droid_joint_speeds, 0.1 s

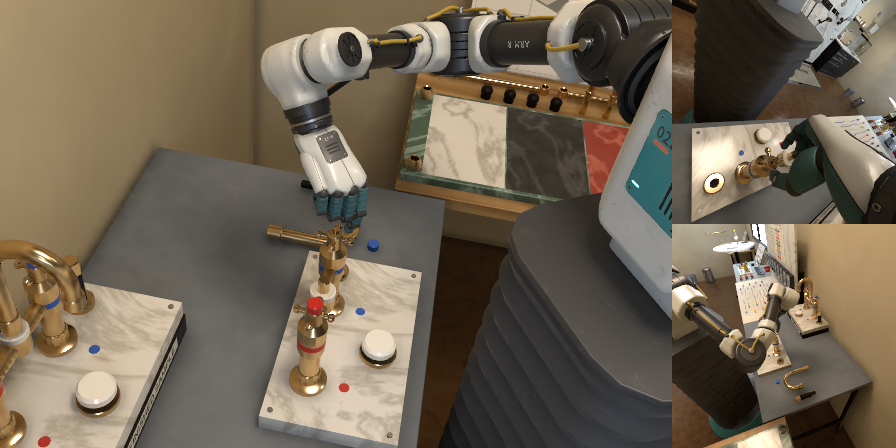R joints 3 61 123 102 -97 -70, 303 -296 230, 0 0 -100, -30 95 0, 21, tips 15 21 124, 15 72 126, 6 43 74, -10 40 66, -21 39 59. Torso joints 449. Base. Camera 617 410 938, -29 -67 -69, -94 33 8

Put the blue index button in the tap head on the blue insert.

[0.00, 0.00, 0.00, 0.00, 0.00, 0.00, 0.77, 0.000, 0.000, 0.000, 0.000, 0.000, 0.000, 0.000, 0.000, 0.000, 0.000, 0.000, 0.000, 0.000, 0.000, 0.000, 0.000, 0.001, 0.000, -0.30]
